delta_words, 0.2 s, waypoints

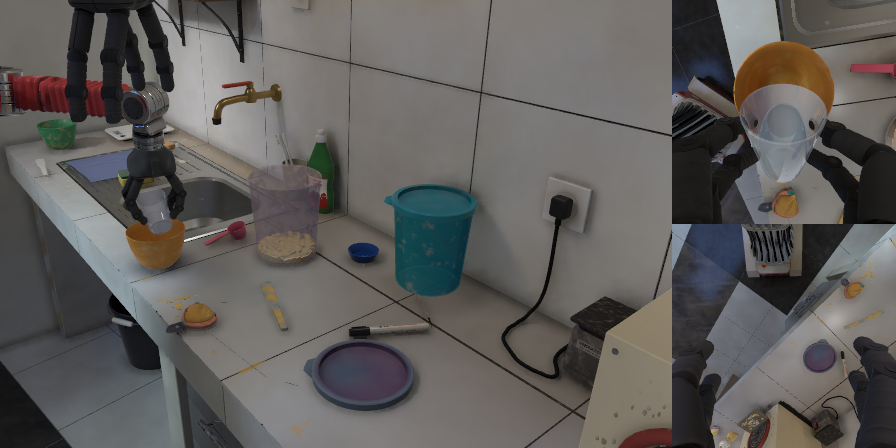R -231 150 665, 0 100 0, 12 0 99, 126, tips 18 -74 147, 18 74 147, -18 74 147, -18 -74 147. L -376 513 1164, -3 100 6, 88 0 47, 47, tips 19 30 146, 18 -33 147, -18 -31 146, -18 29 146. Camera 654, 0 42 91, 100 -1 0

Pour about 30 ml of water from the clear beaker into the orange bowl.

R right 0 L left 1 down 1 away 4 tipnear 2 tipright 1 close 15t500485496i500522494m500522494r500480494
